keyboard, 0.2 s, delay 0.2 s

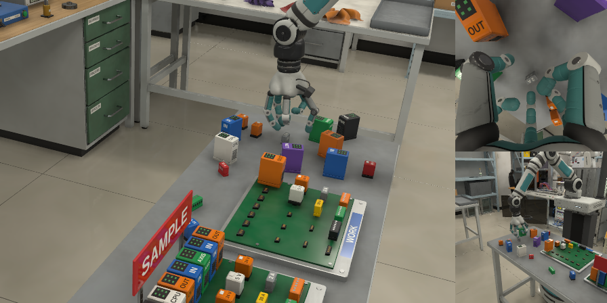R 212 641 1433, 10 99 -6, -87 12 47, 57, tips 0 -57 146, 26 -9 109, 15 21 147, -16 21 146, -25 -8 108. Base. Camera 685, 4 46 89, 100 -8 0

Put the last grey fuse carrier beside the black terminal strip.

-
